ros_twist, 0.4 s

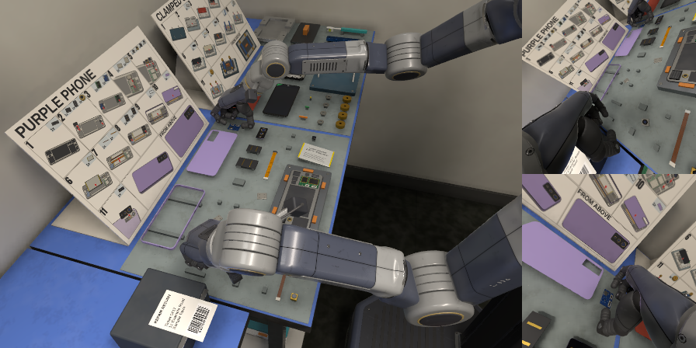R 680 -218 1, 0 0 -100, 100 0 0, 26, tips 16 19 106, 17 75 107, 6 44 75, -10 40 66, -21 39 60. L 530 231 67, 1 0 -100, -84 54 0, 15, tips 17 -26 106, 17 -68 108, 7 -44 74, -10 -40 66, -22 -39 59. Base. Camera 346 537 636, 23 -67 -71, -95 -30 -3

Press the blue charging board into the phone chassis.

right_twist: {linear: {x: 0.002, y: 0.000, z: -0.015}, angular: {x: 0.00, y: 0.00, z: 0.00}}
right_gripper: {position: 0.025}
right_thumb: {thumb_x: 0.000, thumb_y: 0.000, thumb_z: 0.000}
right_index: {index_x: -0.002, index_y: -0.001, index_z: 0.001}
right_middle: {middle_x: 0.000, middle_y: 0.000, middle_z: 0.000}
right_ring: {ring_x: 0.000, ring_y: 0.000, ring_z: 0.000}
right_little: {little_x: 0.000, little_y: 0.000, little_z: 0.000}
left_twist: {linear: {x: 0.000, y: 0.000, z: 0.000}, angular: {x: 0.00, y: 0.00, z: 0.00}}
left_gripper: {position: 0.015}
left_thumb: {thumb_x: 0.000, thumb_y: 0.000, thumb_z: 0.000}
left_index: {index_x: 0.000, index_y: 0.000, index_z: 0.000}
left_middle: {middle_x: 0.000, middle_y: 0.000, middle_z: 0.000}
left_ring: {ring_x: 0.000, ring_y: 0.000, ring_z: 0.000}
left_little: {little_x: 0.000, little_y: 0.000, little_z: 0.000}
cmd_vel: {linear: {x: 0.000, y: 0.000}, angular: {z: 0.000}}
